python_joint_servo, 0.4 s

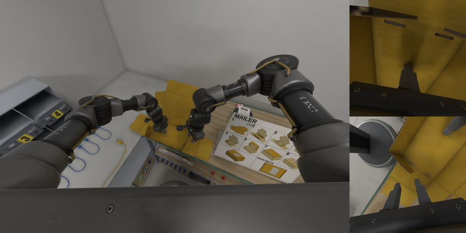R joints 87 15 -117 112 -61 -12 71, 409 -103 135, -1 7 -100, 92 40 1, 33. L joints 66 11 -99 66 -61 -4 29, 509 60 26, -10 -23 -97, 91 -41 0, 0. Torso joints 866. Base. Head -1 54. Camera 121 -2 752, 58 -1 -81, -2 -100 0
right.servo_j([1.526, 0.259, -2.041, 1.962, -1.067, -0.208, 1.242])
right.gripper.move(0.033)
left.servo_j([1.151, 0.184, -1.728, 1.153, -1.061, -0.062, 0.498])
left.gripper.move(0.000)
torso.move(0.866)
base.move(0.000, 0.000, 0.000)
head.move(-0.020, 0.951)

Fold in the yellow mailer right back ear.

right.servo_j([1.558, 0.244, -2.071, 1.930, -1.069, -0.170, 0.895])
right.gripper.move(0.049)
left.servo_j([1.142, 0.177, -1.736, 1.128, -1.050, -0.057, 0.483])
